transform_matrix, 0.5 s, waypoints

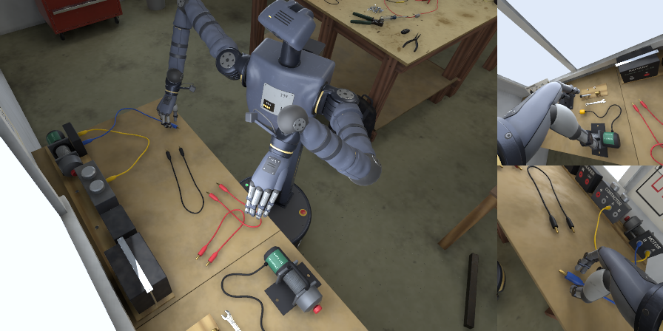R 178 -487 28, -1 6 -100, 100 5 0, 33, tips 15 23 125, 23 70 126, 6 71 125, -10 40 66, -21 39 59. L 587 170 461, 0 0 -100, -100 0 0, 96, tips 15 12 123, 21 -106 124, 4 -106 125, -13 -107 122, -28 -104 102. Base. Camera 1071 362 1248, -55 -27 -79, -49 87 5
right matrix: -0.050 0.999 -0.005 0.178 0.997 0.050 0.062 -0.487 0.063 -0.002 -0.998 0.028; gripper: 0.033; thumb: 0.015 0.023 0.125; index: 0.023 0.070 0.126; middle: 0.006 0.071 0.125; ring: -0.010 0.040 0.066; little: -0.021 0.039 0.059
left matrix: 0.000 -1.000 -0.001 0.587 -1.000 0.000 0.000 0.170 0.000 0.001 -1.000 0.461; gripper: 0.096; thumb: 0.015 0.012 0.123; index: 0.021 -0.106 0.124; middle: 0.004 -0.106 0.125; ring: -0.013 -0.107 0.122; little: -0.028 -0.104 0.102
base: 0.000 0.000 0.000

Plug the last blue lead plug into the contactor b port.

right matrix: -0.042 0.999 -0.005 0.179 0.998 0.042 0.052 -0.489 0.052 -0.003 -0.999 0.016; thumb: 0.015 0.022 0.125; little: -0.021 0.039 0.060
left matrix: 0.000 -1.000 -0.002 0.587 -1.000 0.000 0.000 0.170 0.000 0.002 -1.000 0.461
base: 0.000 0.000 0.001
